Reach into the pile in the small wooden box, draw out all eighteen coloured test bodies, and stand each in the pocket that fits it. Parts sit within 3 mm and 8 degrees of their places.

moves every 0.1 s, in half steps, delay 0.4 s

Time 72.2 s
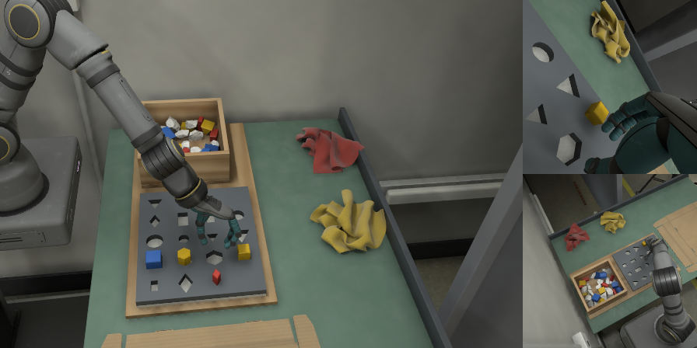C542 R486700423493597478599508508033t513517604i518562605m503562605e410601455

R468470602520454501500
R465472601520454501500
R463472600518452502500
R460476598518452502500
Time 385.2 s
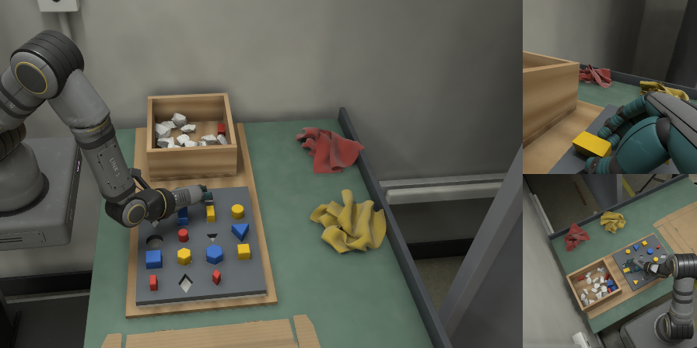C542 R471711462508575566597478514021t513517604i518552605m504551605e420609432

Ri500495500m500501499
Rt500507499i499498499m500497499
Rt501512498i499496497m501495498
Rt501517497i499493496m500494498
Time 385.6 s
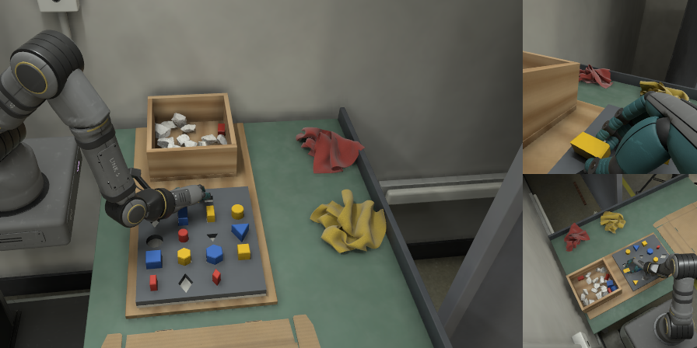C542 R471710462508575566597478514019t513516604i518547605m503548606e420609432

Rt501515497i499492496
Ri499491497
Rm501494498
R500492500
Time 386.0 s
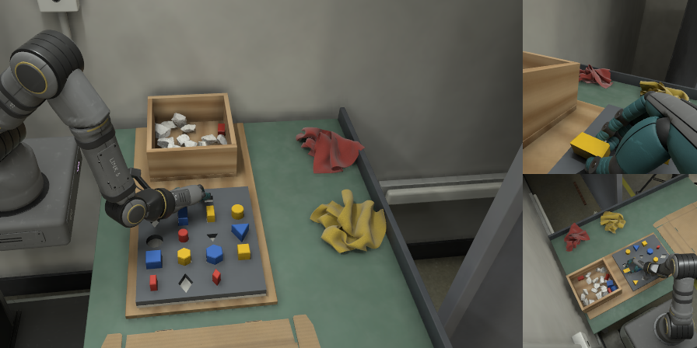C542 R471710462508575566597478514016t513518604i518546605m503547605e420609432

R500486500
R500478500
R500476500
R499482498
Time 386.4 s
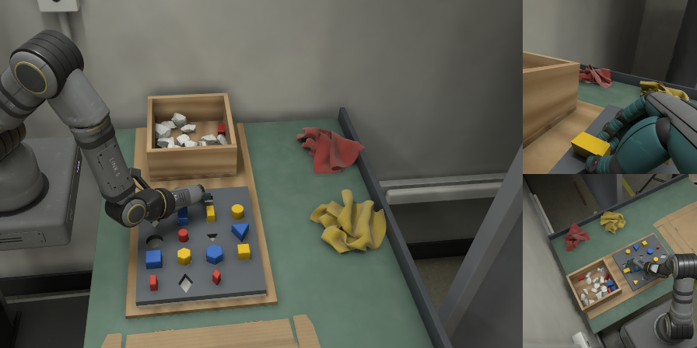C542 R471710462508575566597478514015t513519604i517546605m503547605e420609432

hold
hold
R502498499
hold
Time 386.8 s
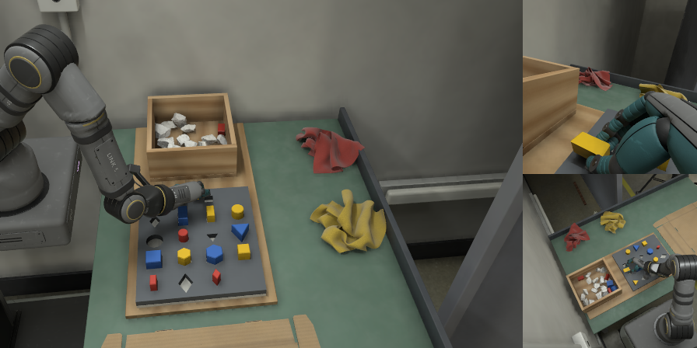C542 R471707462508575566597478513015t513519604i517546605m504547605e418607433

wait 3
R500490500
R500482500497498497500
R497476497493490492500
R493476494486480486500
R491480493480472482500
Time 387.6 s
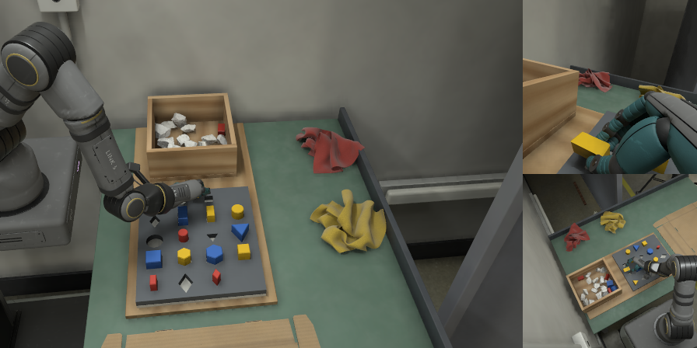C542 R471707462508575566597478514015t513519604i517546605m504547605e417606433

R491484493478468481500
R489488493475466479500
R489490493474464478500
R488490492477462474500
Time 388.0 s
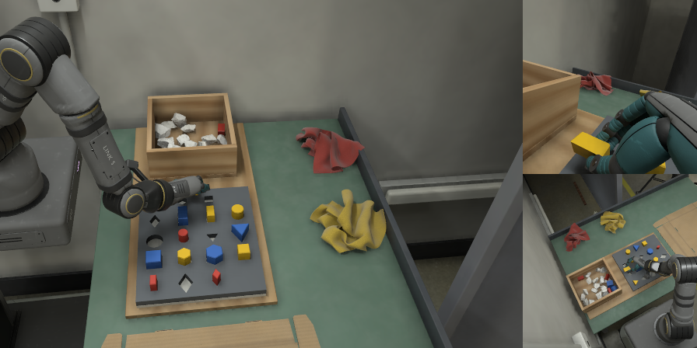C542 R471704462507576564595476518015t513519604i517546605m504547605e414604434

R488490492479462474500
R488490490481462473500
R488490490483462472500
R487490488483462472500
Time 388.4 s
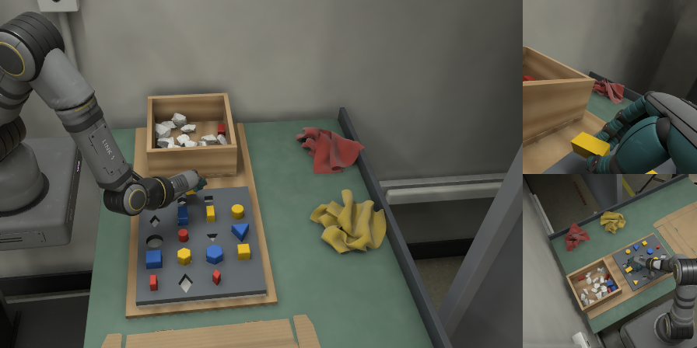C542 R469702461506583555587469538015t513519604i517546605m504547605e412603435

R489490487485462471500
R487492488486462473500t499514497
R487490488488462473500
R485490489488462473500
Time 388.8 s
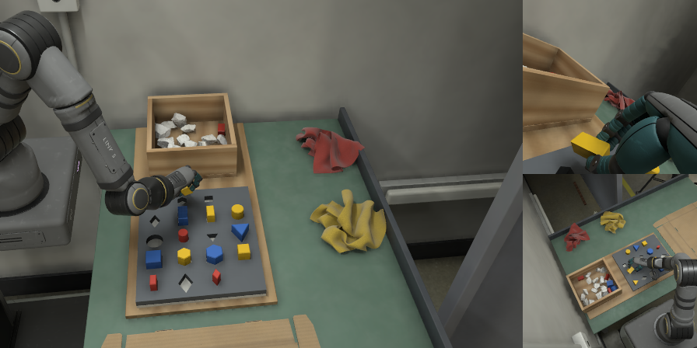C542 R467701459508588547573463558015t513519604i517546605m504547605e412602434

R486490490489462472500
R486490490490462474500
R486492490490460474500
R485492489490460474500
